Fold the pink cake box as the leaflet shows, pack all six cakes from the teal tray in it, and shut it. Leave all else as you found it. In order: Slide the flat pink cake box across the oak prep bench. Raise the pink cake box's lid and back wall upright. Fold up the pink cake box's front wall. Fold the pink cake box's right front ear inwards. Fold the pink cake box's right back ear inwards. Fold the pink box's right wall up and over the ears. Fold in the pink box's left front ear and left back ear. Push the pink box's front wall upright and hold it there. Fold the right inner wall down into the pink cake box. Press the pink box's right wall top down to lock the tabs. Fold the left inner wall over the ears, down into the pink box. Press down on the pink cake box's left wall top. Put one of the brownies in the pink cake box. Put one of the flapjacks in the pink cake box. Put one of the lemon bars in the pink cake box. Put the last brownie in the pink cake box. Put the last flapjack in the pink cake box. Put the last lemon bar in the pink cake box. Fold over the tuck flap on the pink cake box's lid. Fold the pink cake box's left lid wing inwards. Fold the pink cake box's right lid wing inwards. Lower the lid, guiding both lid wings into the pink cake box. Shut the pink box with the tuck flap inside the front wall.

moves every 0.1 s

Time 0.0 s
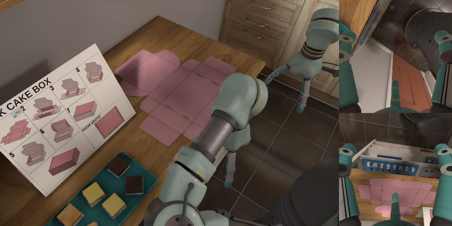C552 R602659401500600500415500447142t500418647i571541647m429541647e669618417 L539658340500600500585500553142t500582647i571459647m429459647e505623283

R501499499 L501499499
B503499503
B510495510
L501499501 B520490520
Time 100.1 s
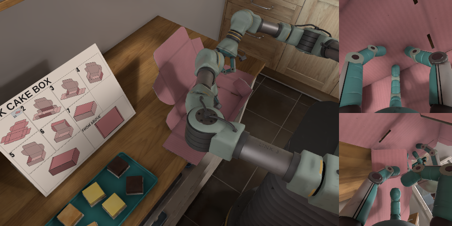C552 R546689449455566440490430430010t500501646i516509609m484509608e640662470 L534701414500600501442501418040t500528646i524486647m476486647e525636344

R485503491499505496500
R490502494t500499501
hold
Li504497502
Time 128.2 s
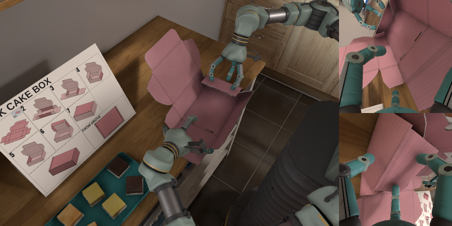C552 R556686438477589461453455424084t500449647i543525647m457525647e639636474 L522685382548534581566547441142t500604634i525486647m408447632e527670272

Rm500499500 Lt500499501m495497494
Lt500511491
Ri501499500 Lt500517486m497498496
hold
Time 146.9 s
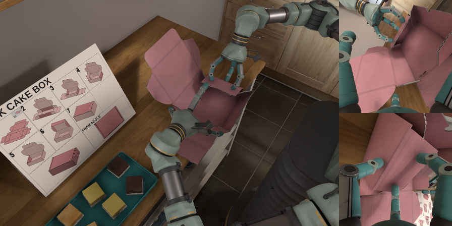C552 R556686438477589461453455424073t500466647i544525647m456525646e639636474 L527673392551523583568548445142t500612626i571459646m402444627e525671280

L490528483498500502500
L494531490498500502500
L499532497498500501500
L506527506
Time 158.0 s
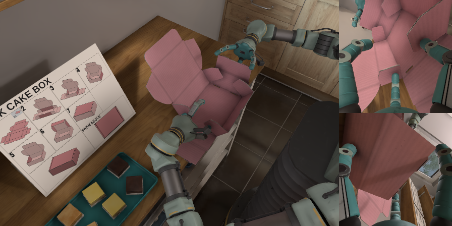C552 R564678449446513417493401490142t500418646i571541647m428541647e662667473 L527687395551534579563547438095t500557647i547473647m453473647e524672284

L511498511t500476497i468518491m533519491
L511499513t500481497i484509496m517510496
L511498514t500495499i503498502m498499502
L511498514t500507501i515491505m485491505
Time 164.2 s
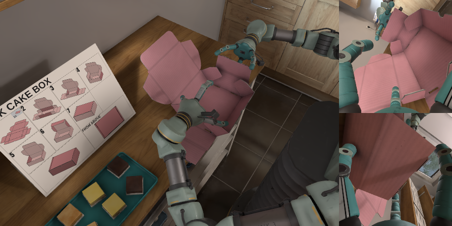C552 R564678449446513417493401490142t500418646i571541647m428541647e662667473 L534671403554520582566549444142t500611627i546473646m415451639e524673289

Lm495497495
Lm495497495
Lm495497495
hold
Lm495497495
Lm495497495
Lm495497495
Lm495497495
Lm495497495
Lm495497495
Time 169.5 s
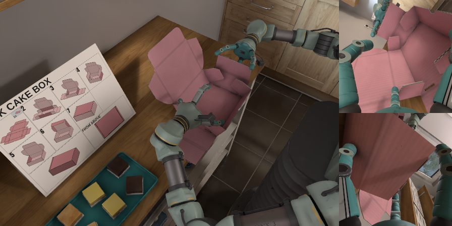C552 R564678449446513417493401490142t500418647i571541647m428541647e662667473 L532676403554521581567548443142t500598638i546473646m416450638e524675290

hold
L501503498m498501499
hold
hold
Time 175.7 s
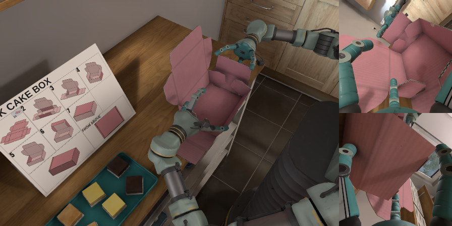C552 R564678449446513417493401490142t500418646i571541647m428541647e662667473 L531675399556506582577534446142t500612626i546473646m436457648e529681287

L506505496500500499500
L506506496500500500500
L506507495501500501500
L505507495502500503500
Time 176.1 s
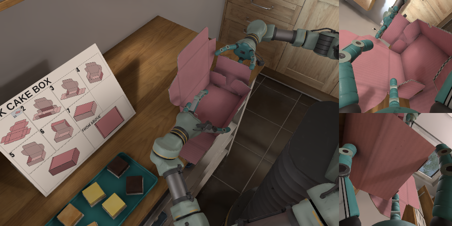C552 R564678449446513417493401490142t500418646i571541647m428541647e662667473 L533676398556505582576536446142t500612626i546473646m437457648e529682286

L505508495503500504500
L505508495503500505500m489501497
L505508496503500505500
L505508496503500505500
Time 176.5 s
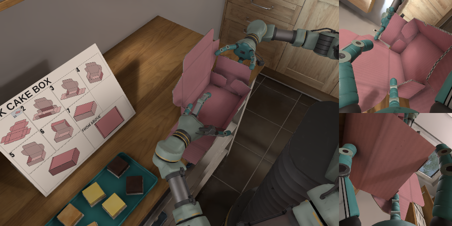C552 R564678449446513417493401490142t500418646i571541647m428541647e662667473 L534678397556506583574542447142t500612626i546473646m437457649e531683284

L505509496504500505500
L505509496504500505500
L504509496504500505500
L503508497503500505500
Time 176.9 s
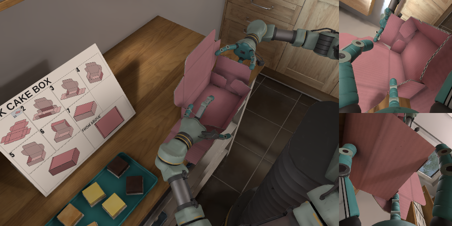C552 R564678449446512417493401490142t500418646i571541647m429541647e662667473 L536680396556506583570550450142t500612626i546473646m437456649e532685283

L502507498502500503500
hold
hold
Rm500500499
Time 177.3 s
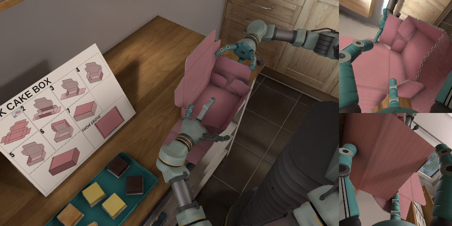C552 R564678449446513417493401490142t500418646i571541647m429541647e662667473 L537681395555506583567556452142t500612626i546473646m437456648e533685282

hold
hold
Rt500500501 Lt500490509
Lt500480515
Rm498500500 Lt500481514
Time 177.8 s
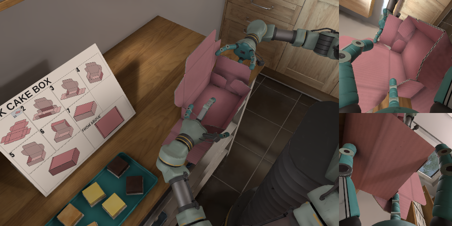C552 R564678449446513417493401490142t500418647i571541647m430541646e662667473 L537681395555506583567556452136t500599637i546473646m437456648e533685282

Rt500501500 Lt500485509
Lt500487506
Lt500485507
Rm501500500 Lt500483507
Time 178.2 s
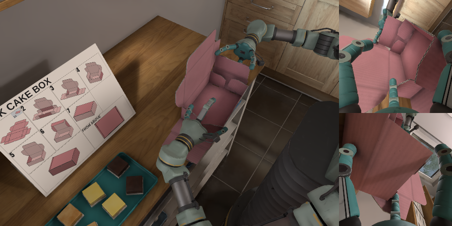C552 R564678449446513417493401489142t500418647i571541647m428541646e662667473 L537681395556506583567556451126t500583645i546473646m437456649e533685282

Rm501500500 Lt500484506
Rt500501500 Lt500490503
Lt500497500
Lt500501499m488502496
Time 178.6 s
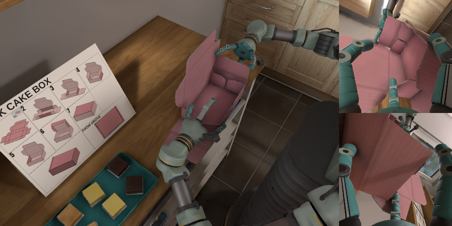C552 R564678449446513417493401490142t500418647i571541647m429541646e662667473 L537681395556506583567556451120t500574649i546473646m437456648e533685282

hold
Lt500499500
Lt500495501
Lt500493501
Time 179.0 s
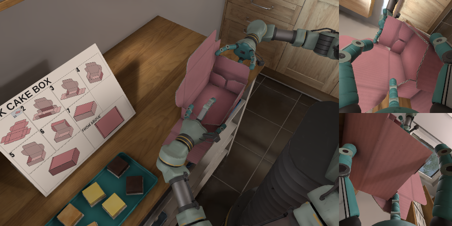C552 R564678449446513417493401490142t500418646i571541647m429541646e662667473 L537681395555506583567556451120t500574648i546473646m437456648e533685282

Lt500493501
Lt500495501
Lt500498501
hold
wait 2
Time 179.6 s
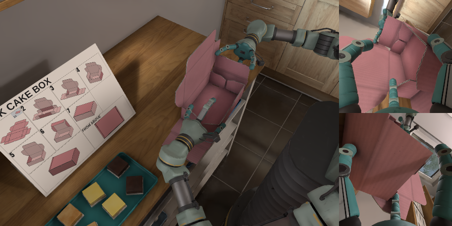C552 R564678449446513417493401490142t500418647i571541647m429541646e662667473 L537681395555506583567556451118t500571649i546473646m437456648e533685282

R503498505 L500503500499499499500
R506498511 L500504500500499500500
R509498516
R510498518500499500500 L500504500501500500500
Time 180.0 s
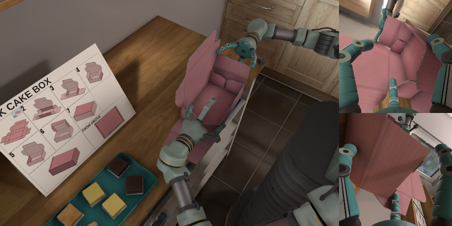C552 R565677451446512417493401490142t500418647i571541647m429541646e662666473 L537681395555506583567557452118t500571649i546473646m437456648e533686282

R511498518 L500505499501500501500
R510498518
R508499513t500499500
hold
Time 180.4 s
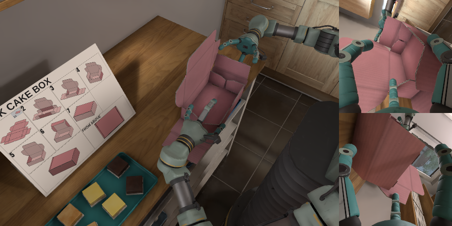C552 R569677457447512416493401490142t500418647i571541647m430541647e662665474 L537682395555505583565559453118t500570649i546473646m436456648e533686282

hold
L499503499499500499500
hold
hold
hold
L499503500
hold
R499499499
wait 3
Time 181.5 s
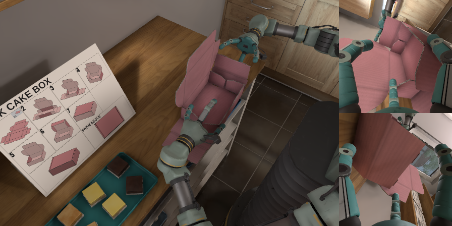C552 R569677458447512416493401490142t500417647i571541647m430541647e662664474 L537682395555506583565560453118t500570649i546473646m436455648e533686282

Rt500505500i497498500m504498500
Rt500513500i490494500m510494500
Rm510494500
Rt500510499i491495499m510494499
Rt500506500i492495500m510494500
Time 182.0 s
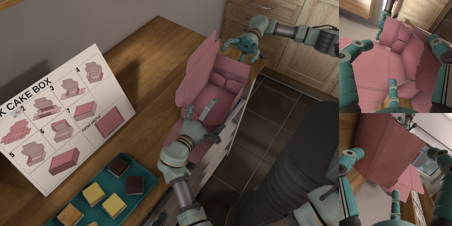C552 R569677458447512416493401490120t500432646i559534647m442534647e662664474 L537682395555506583565560453118t500570649i546473646m436455648e533686282

Rt500505500i491495500m510494500
Rt500505500i490494500m511494500
Rt500506500i491495500m509495500
Rt500507500i497498500m504497500
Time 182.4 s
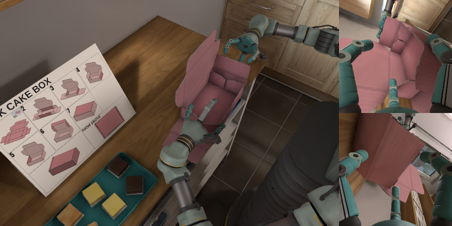C552 R569677458447512416493401490098t500439647i548528647m454527647e662664474 L537682395555506583565560453118t500570649i546473646m436455648e533686282

Rt500508500i496498500m503498500
Rt500509500i497498500m501499500
Rt500502500i491495499m509495499
Ri498499500m501500500
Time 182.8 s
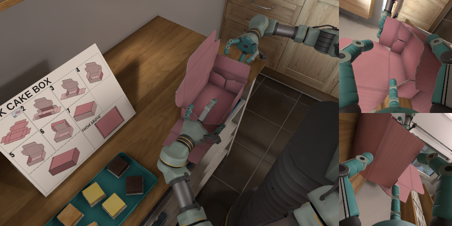C552 R569677458447512416493401490085t500446647i543525647m458524646e662664474 L537682395555506583565560453118t500570649i546473646m436455648e533686282

Rt500502500
hold
R499505498m498501500
R498510496
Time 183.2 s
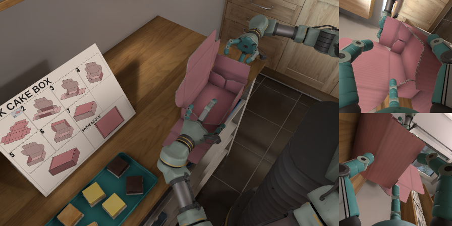C552 R569677458447512416493401490087t500448647i544526647m456526647e662664474 L537682395555506583565560453118t500570649i546473646m436455648e533686282

R496513494
R494511492
R493506489
R492501487
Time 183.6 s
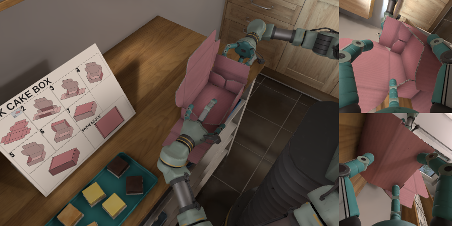C552 R567682455447512416493401490087t500448647i544526647m456526646e661667473 L537682395555506583565560453118t500570649i546473646m436455648e533686282

R491498485
R490497483501500500500
R490496483503500498500
R491495484505500497500
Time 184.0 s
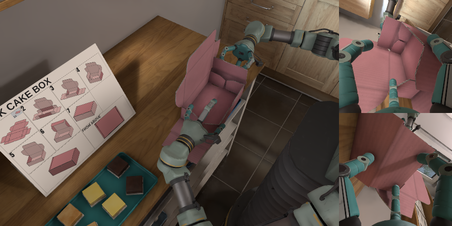C552 R564681450447514416492401488087t500448647i545526647m456526646e660667472 L537682395555506583565560453118t500570649i546473646m436455648e533686282

R492495486508500495500
R492495487510500494500
R492495488512500492500
R493495488512500492500i500500499
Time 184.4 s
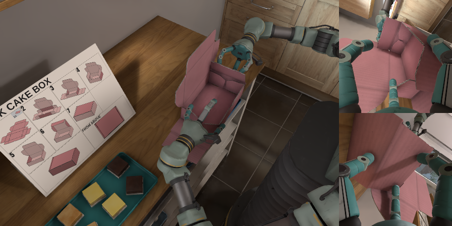C552 R561680447449527419485404477087t500448647i545526647m456526646e659664474 L537682395555506583565560453118t500570649i546473646m436455648e533686282

R495496492509500494500
hold
hold
R499499498
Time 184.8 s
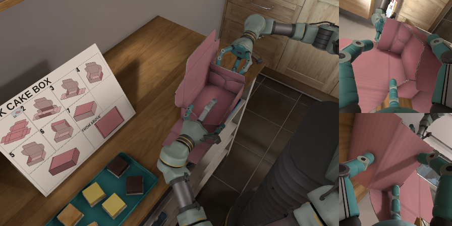C552 R561680445450534420482406471087t500448647i545526646m456526646e658661475 L537682395555506583565560453118t500570649i546473646m436455648e533686282

hold
Ri500500501
R499499497502500499500
R498499496506500497500i500501501
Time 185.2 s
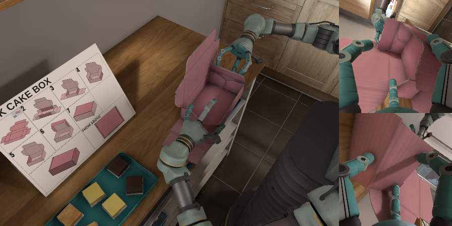C552 R560680445450535421481406470087t500448647i545525647m456526646e658660475 L537682395555506583565560453118t500570649i546473646m436455648e533686282

R497500494509500494500
R497500493512500493500t500501500
R496500492513500492500
R497501493513500492500
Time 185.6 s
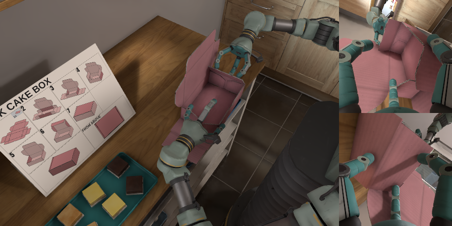C552 R560680444453546425475411461087t500448647i545526647m456526646e657656476 L537682395555506583565560453118t500570649i546473646m436455648e533686282

R497502493513500492500
R496502494513500492500
R495502494513500492500i500499500
R495503493513500492500
